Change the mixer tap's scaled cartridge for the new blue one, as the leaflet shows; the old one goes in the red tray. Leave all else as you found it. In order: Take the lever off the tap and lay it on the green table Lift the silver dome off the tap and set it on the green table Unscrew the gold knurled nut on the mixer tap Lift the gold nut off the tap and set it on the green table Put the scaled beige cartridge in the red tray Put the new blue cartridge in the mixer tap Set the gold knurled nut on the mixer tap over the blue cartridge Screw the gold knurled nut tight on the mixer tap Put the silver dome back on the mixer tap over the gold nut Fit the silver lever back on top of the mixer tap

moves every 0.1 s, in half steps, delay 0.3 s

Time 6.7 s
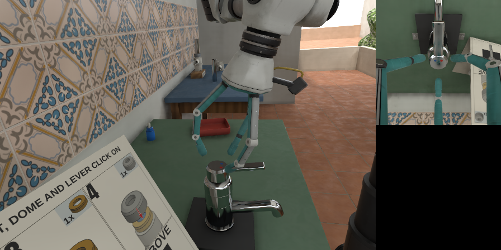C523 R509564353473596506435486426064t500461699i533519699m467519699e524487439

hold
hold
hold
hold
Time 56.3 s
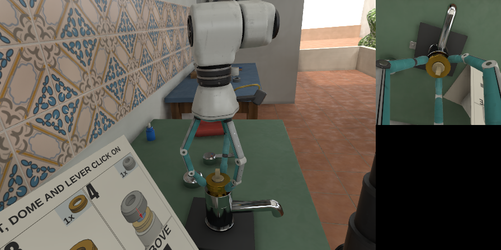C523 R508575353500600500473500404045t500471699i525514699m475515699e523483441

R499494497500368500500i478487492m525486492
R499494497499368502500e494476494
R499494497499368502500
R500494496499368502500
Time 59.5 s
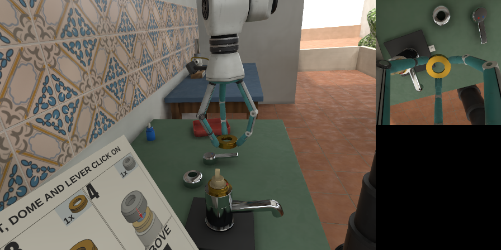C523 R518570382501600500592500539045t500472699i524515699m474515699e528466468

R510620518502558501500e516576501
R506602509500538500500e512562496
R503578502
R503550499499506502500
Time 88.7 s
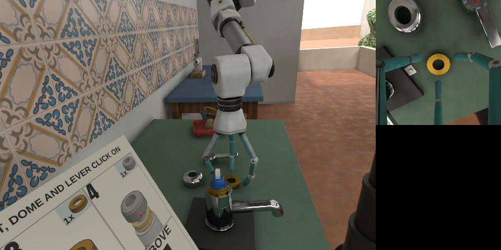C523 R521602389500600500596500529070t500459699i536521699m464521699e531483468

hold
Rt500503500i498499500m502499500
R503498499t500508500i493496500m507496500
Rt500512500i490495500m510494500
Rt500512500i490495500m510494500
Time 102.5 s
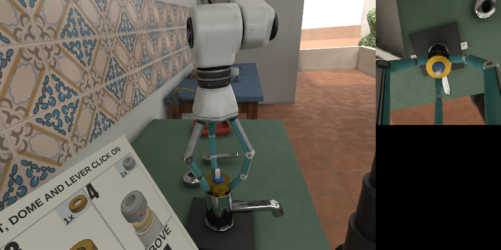C523 R508576353500600500593500536046t500471699i526514699m475515699e521468437

R504498498500636500500
R502498497500636500500e503520507
R502498497500638500500
R502496497500638500500e503516507
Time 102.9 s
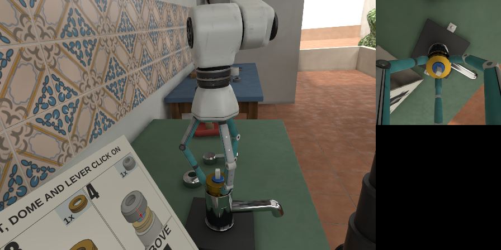C523 R508576353500600500590500456046t500471699i526514699m475515699e521472438

R502496497500638500500
R502498497500636500500
R502498497500636500500e503518507
R504498498500638500500
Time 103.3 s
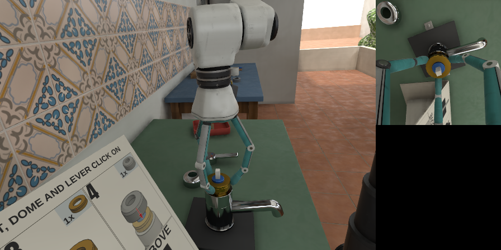C523 R508576353500600500528500404046t500471699i526514699m475515699e521475439

R502496497500638500500
R502496497500638500500
R502498497500636500500e506524506
R502498497500638500500
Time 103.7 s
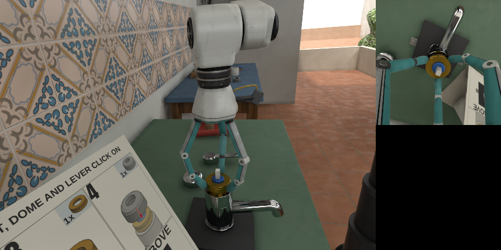C523 R508576353500600500448500414046t500471699i525514699m474514699e522479440

R502498497500638500500m519489495
R501496498500638500500e507526507
R503498499502636501500
R501498498502636501500
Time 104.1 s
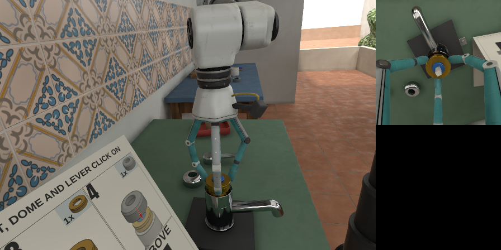C523 R508576353500600500402500480046t500471699i525515698m474514699e523483441

R501498498500638500500e508528505
R501498498500630500500
R503498499500592500500m521489494
hold
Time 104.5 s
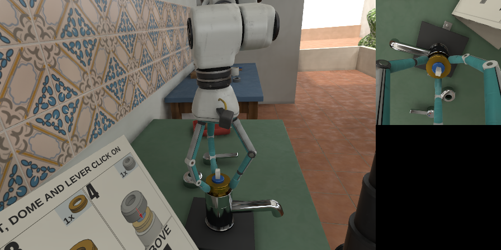C523 R508576353500600500419500559046t500471699i525515698m474515699e524488441

hold
R503496499499504502500
hold
hold
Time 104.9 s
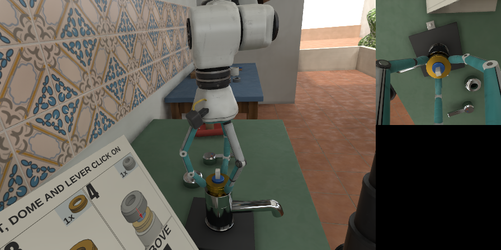C523 R508576353501600500448500586045t500471699i525515699m475515699e525491442

R502498497500498500500t500511498i485493496m515491496
R502498497502492501500t500504499i495498499m505497499
R502496497502474501500t500499500i501500500m499500500
R501498498500450500500t500499500i501500500m499501500
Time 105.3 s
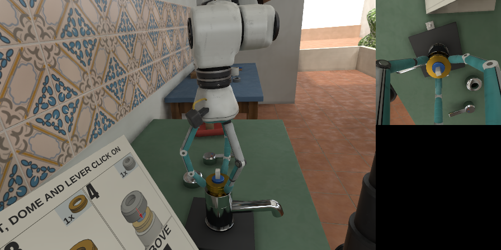C523 R508576353500600500449500586046t500471699i526515699m475515699e525491442

R503498499500418500500t500498500i502500500m499501500e493478503
R502498501500392500500t500497500i502501500m500502500
R503498499500376500500t500495500i504502500m497503500
R503498499500370500500m496502500e492470497
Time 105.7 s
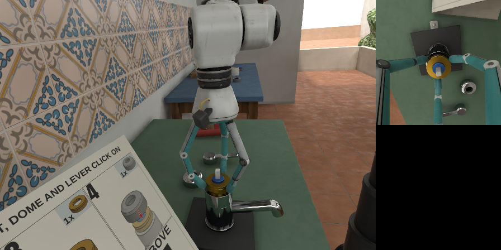C523 R508576353500600500428500569050t500469699i527516699m472516699e525489442

R502496497500370500500t500497501
R501496498500370500500i501501501
R504498498500370500500
R503500499500368500500e493472496
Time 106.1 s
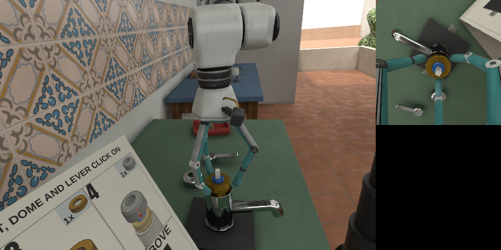C523 R508576353500600500400500500059t500464699i531518699m469518699e523484441

R503498499500368500500
R501496498500368500500
R504496498500370500500
R503498499500370500500e496480495
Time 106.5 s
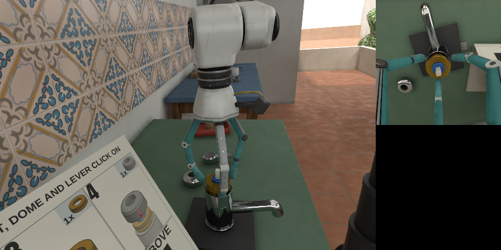C523 R508576353500600500430500429060t500463700i532518700m468518699e522480441

R501498498502368501500
R502498497502368501500
R504498498500368500500e496476495
R503498499500370500500
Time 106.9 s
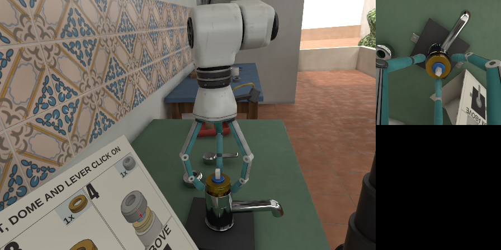C523 R508576353500600499501499400060t500463700i532518700m468518699e522476440

R501496498500370500500
R503498499500370500500
R501496498500368500500e497480493
R501498498500368500500
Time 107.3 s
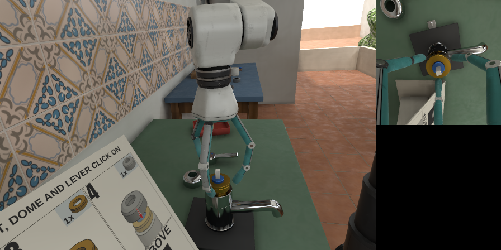C523 R508576353500600500572500430060t500463700i532518700m468518699e521472439

R501498498500368500500
R504498498500370500500e499484494
R503498499499370502500
R502496497499368502500
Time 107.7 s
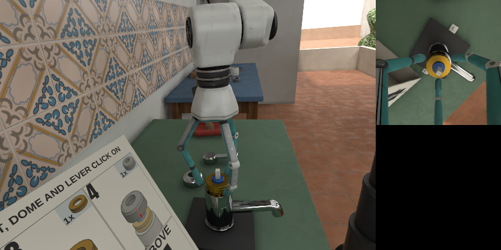C523 R508576353501600500600499503060t500463700i532518700m468518699e521469437

R504498498500368500500
R504498498500376500500e499484494
R501498498500414500500
R501496498500454500500
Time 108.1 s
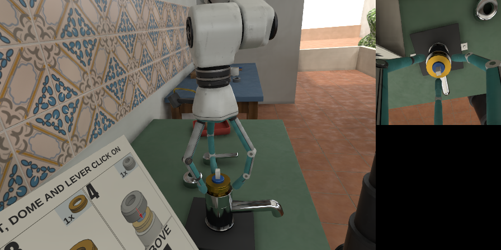C523 R508575353500600500568500573060t500463700i532518700m468518699e520467436

hold
hold
hold
Rt500503500i497498500m502499500
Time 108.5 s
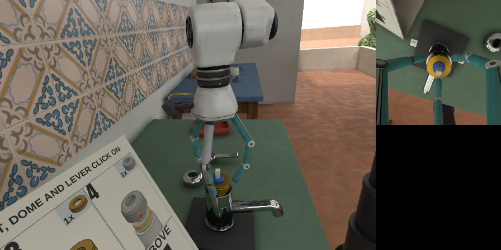C523 R508575353501600500536500593060t500463700i532518700m468518699e520465436

Rt500509500i492495500m507496500
Rt500502499i498498499m502499499
Rt500508498i491495498m509494498
Rt500512497i484491495m515491496
Rt500516496i479488494m520489495
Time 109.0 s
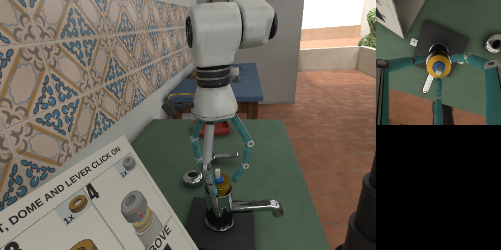C523 R508575353501600500536500593050t500469700i527516700m473516699e520465436

R503498499499508502500
R503498499500546500500
R503498499502590501500t500513497m518488495
R503498499502622501500e501514506
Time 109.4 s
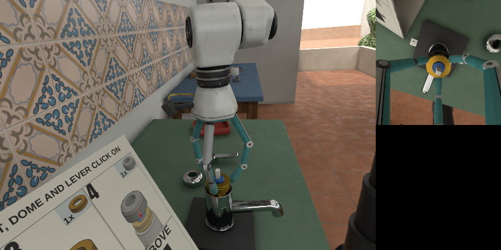C523 R508575353501600500536500593045t500472698i526515699m475515699e520465436

R501498498500634500500
R503498499500636500500
R503498499500636500500e502516508
R503498499500636500500
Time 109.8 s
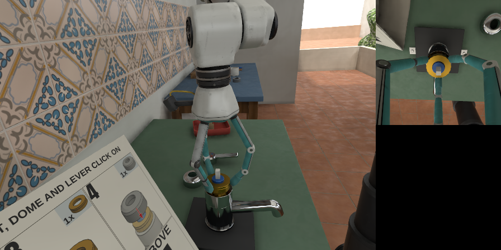C523 R508575353500600500578500563045t500471698i526514699m475515699e520467437

R501498498500638500500
R503498499500638500500e501514506
R501498498502638501500
R501498498502638501500
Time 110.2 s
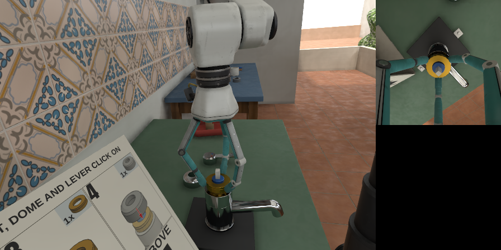C523 R508575353500600499599500485045t500471698i526514699m475515699e521471438

R501498498500638500500
R501498498500638500500i479490494e505524508
R501500498500636500500
R501498498500636500500e504520505
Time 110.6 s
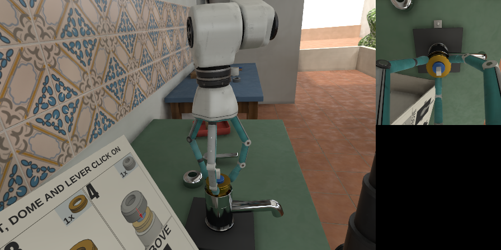C523 R508576353500600500556500417045t500471698i526514699m475515699e521474439

R501498498500636500500
R501498498500638500500e505522508
R501498498500638500500
R501500498500638500500e506524506
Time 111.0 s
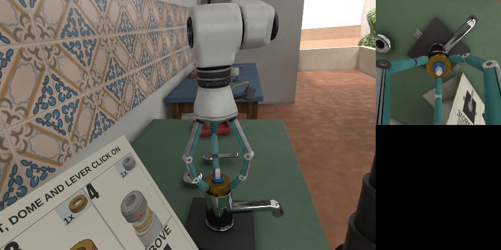C523 R508576353500600500477500403045t500471698i526514699m475515699e522477440

R501498498500638500500
R501498498500638500500
R501498498500638500500e506524506
R500500500500636500500
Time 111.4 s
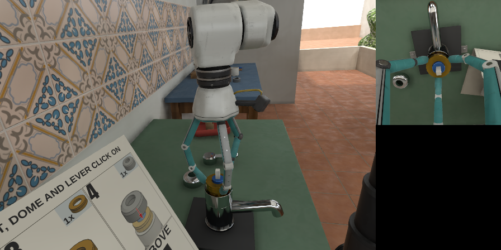C523 R508576353500600500413500451045t500471699i526514699m475514699e523482441

R500498500500636500500
R500498500500638500500e508528505
R501498498502630501500i480491494m519491494
R501498498502592501500
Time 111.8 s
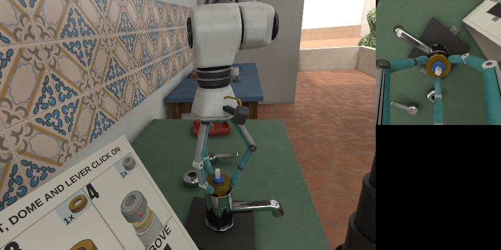C523 R508576353500600500405500531045t500471699i525514699m475514699e524486442

hold
hold
hold
hold
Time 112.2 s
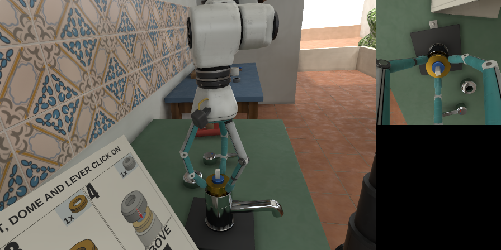C523 R508576353500600500446500584045t500471699i525514699m474514699e525490442

Rt500511497i486493496m514493496
R500498500500492500500t500504499i495498499m505497499
R500498500500474500500t500499500i501500500m499500500
R500498500500448500500t500499500i501501500m499501500
R503498499500416500500t500499500i502501500m500502500e494478501
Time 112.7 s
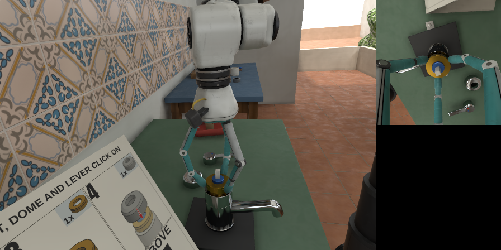C523 R508576353500600500449500586046t500470698i525514699m474514699e525490442

R504500498500392500500t500499500i503501500m499502500
R504498498500376500500t500497500i505503500m496503500
R503500499500372500500t500495500e493472500
R503498499500370500500t500497500i503502500
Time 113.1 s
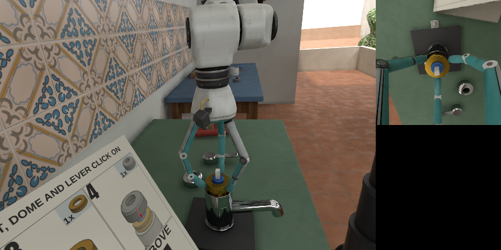C523 R508576353500600500422500563051t500467699i527515699m472515699e524487442

R503498499500368500500
R504498498500368500500t500500501e494472498
R504498498500368500500
R502498497500370500500
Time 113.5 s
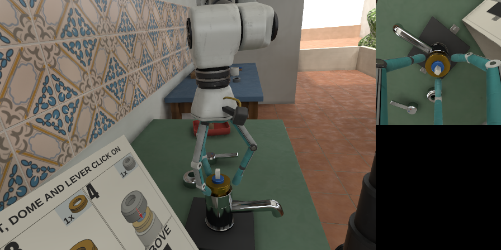C523 R508576353500600500400500491060t500463699i531518699m469518699e523483441

R503498499500370500500
R501498498500370500500e495474497
R503498499500368500500
R502498497500368500500
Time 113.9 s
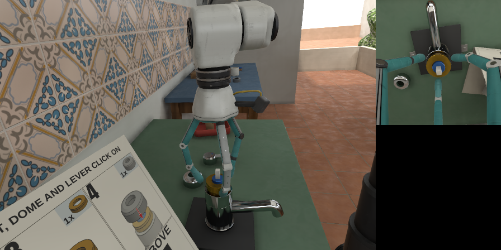C523 R508576353500600500437500423060t500463700i532518699m469518699e522479441

R502498497500368500500
R503498499500370500500e497482493
R503498499500370500500
R501498498502368501500
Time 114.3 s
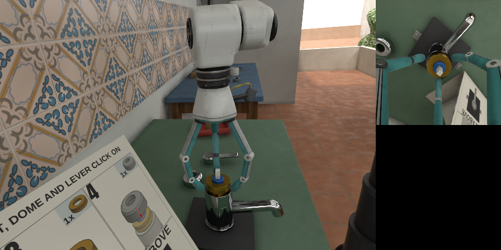C523 R508576353500600499511499401060t500463700i532518699m469518699e521475440

R502498497502368501500e497480491
R502498497500368500500
R503498499500370500500
R503498499500370500500e498482499
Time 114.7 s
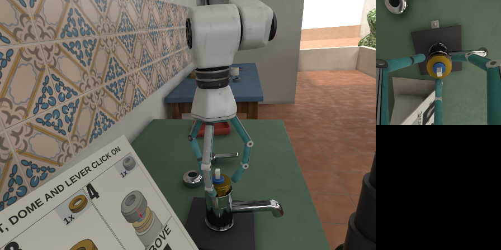C523 R508576353500600500578500438060t500463700i532518699m469518699e521472438

R503498499500370500500
R501498498500368500500
R502498497500368500500e499484497
R503498499500368500500
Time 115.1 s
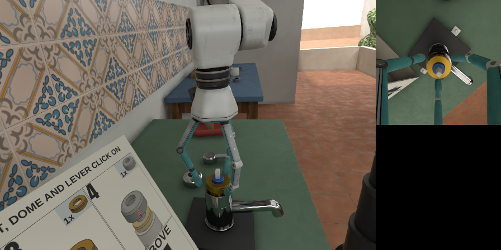C523 R508576353500600500599500512060t500463700i532518699m469518699e520469437

R503498499500376500500
R501498498500414500500
R501498498500456500500
hold
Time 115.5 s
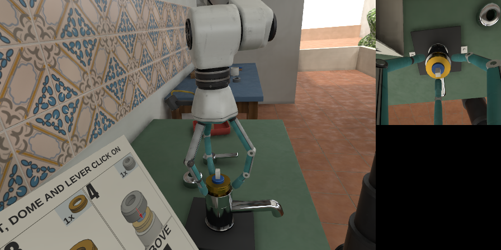C523 R508576353500600500561500579060t500463700i532518699m469518699e520466436

hold
hold
Rt500503500i498499501m502499501
Rt500509500i493496501m507497501
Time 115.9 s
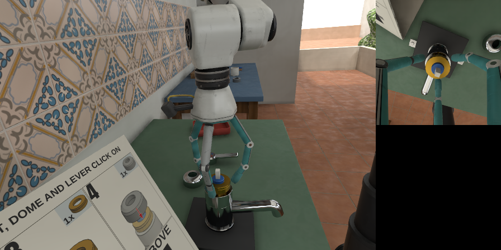C523 R508576353500600500536500593060t500463700i532518699m469518699e520466436

Rt500502500i499499500m501500500
Rt500507498i492495498m508495498
Rt500512497i486492496m515491496
Rt500518496i479488494m522487494
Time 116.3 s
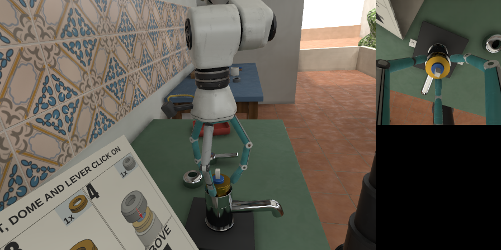C523 R508576353501600500536500593051t500468700i527516700m472516700e520466436

R503498499500506500500i482490495
R503498499500546500500e500500500
R503498499500590500500t500515496
R503498499500620500500
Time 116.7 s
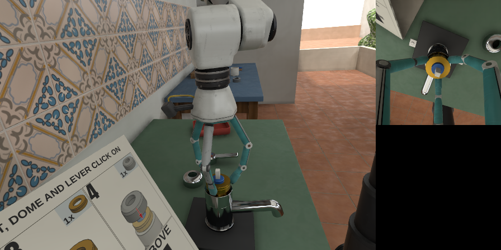C523 R508576353501600500537500593045t500471699i524514699m474515699e520466436

R503498499500632500500e501514506
R502498497502636501500
R502498497502638501500
R502498497502638501500i481490494m519486493
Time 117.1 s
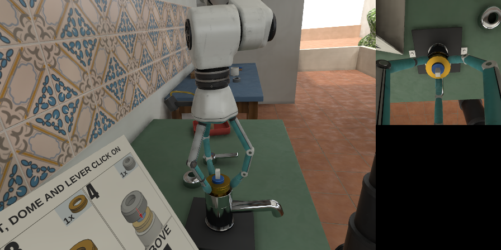C523 R508576353501600500584499554045t500471699i525514699m474516699e520468437

R501498498499636502500e502518508
R501498498499636502500
R501498498500636500500
R501498498500638500500i480490494m518485494e503520507
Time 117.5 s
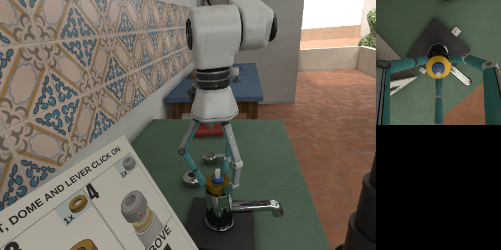C523 R508576353500600500597500475045t500471699i525514699m475516699e521471438

R501498498500638500500
R501498498500638500500
R501498498500638500500e503520507
R501498498502638501500
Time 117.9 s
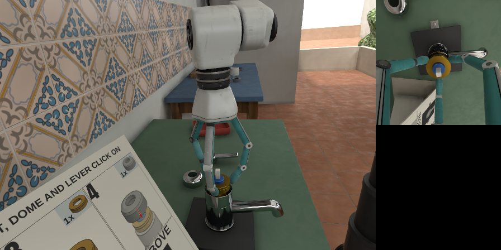C523 R508576353500600500547500412045t500471699i525514699m475516699e521474439

R501498498502638501500
R501498498500636500500i479491494e504522505
R501498498500636500500
R501498498500636500500
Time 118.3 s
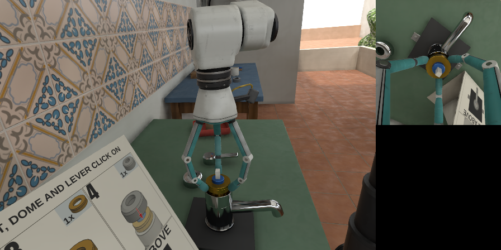C523 R508576353500600500467500406045t500471699i525514699m475516699e522478440

R501498498502638501500e506522506
R501498498502638501500
R501498498500638500500
R503498499500638500500e509530508
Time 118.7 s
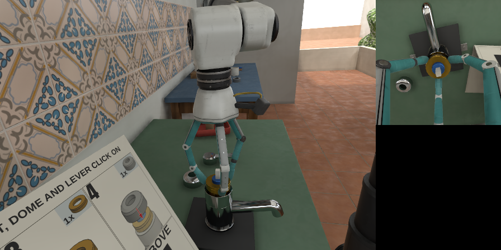C523 R508576353500600500408500460045t500471699i525514699m474515699e523482441

R503498499500638500500
R503498499500636500500e508526503
R503498499500630500500
R503498499500592500500
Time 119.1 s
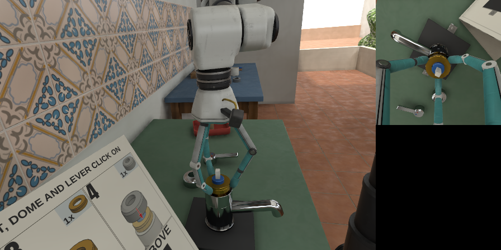C523 R508576353500600500409500541045t500471699i524514699m474515699e524487442

hold
R504498498
hold
hold
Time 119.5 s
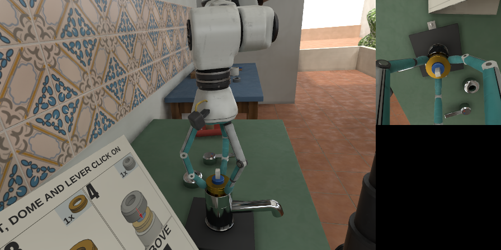C523 R508576353500600500448500585045t500471699i524514699m474515699e525491442

R504498498500498500500t500511498i485493496m514489496
R504498498500492500500t500504499i495497499m505496499
R504498498500474500500t500499500i501500500m499500500
R504498498500450500500t500499500i501500500m499501500
R503498499500418500500t500498500i501500500m499501500e492478497
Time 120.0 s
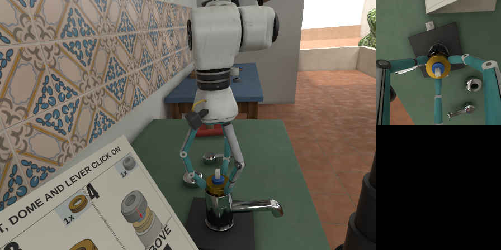C523 R508576353500600500448500585046t500471699i525515699m473515699e525491442

R503498499500392500500t500498500i502500500m499501500
R501496498500376500500t500495500i505502500m497502500
R503498499500370500500m497502500e492470497
R501496498500370500500
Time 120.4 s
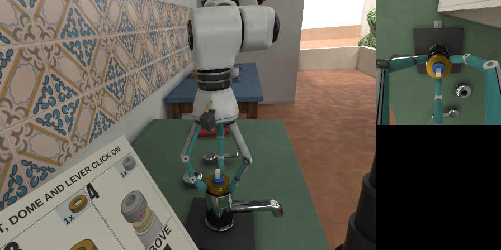C523 R508576353500600500417500556051t500468699i527516699m472516699e524488442

R503498499500370500500t500499501
R501498498500370500500t500499501m499500500e493474496
R503498499500368500500
R501496498500368500500
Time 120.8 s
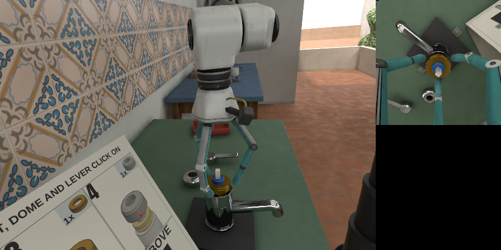C523 R508576353500600500402500481059t500464699i531518699m469518699e523483441

R504498498500368500500e495474497
R502498497500370500500
R501498498500370500500
R501498498500370500500
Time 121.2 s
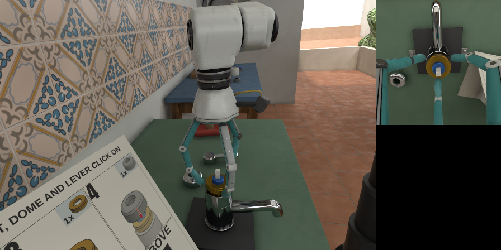C523 R508576353500600500445500417060t500463700i531518699m468518699e522479440

R503498499500368500500e496476495
R504498498500368500500
R502496497500368500500
R503496499500370500500
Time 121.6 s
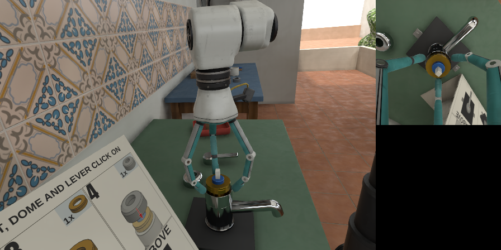C523 R508576353500600500520500402060t500463700i531518699m468518699e521475439

R503498499500370500500e498480496
R503498499499368502500
R501498498499368502500
R501498498500368500500
